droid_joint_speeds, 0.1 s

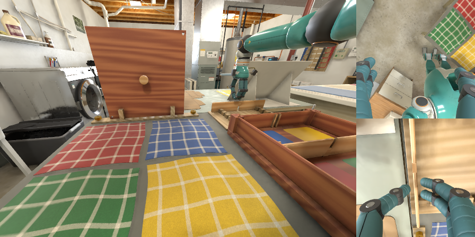R joints 41 81 -21 42 -100 90 4, 384 -725 95, 0 0 -100, -80 60 0, 16, tips 0 -17 145, 12 16 146, -12 16 146. L joints 3 147 39 82 -34 110 -61, 333 286 526, 0 0 -100, 0 -100 0, 126, tips 0 75 145, 12 -74 147, -12 -74 147. Torso joints 469. Base. Head -46 25. Camera 172 -66 252, 63 -65 -42, -72 -70 0

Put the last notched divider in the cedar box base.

[0.04, -0.05, -0.03, -0.07, -0.03, -0.04, -0.03, 0.87, 0.000, 0.000, 0.000, 0.000, 0.000, 0.000, 0.000, 0.000, 0.000, 0.00, 0.00, 0.00, 0.00, 0.00, 0.00, 0.00, 0.00, 0.000, 0.000, 0.000, 0.000, 0.000, 0.000, 0.000, 0.000, 0.000, 0.000, 0.000, 0.000, 0.00, 0.00, 0.00]
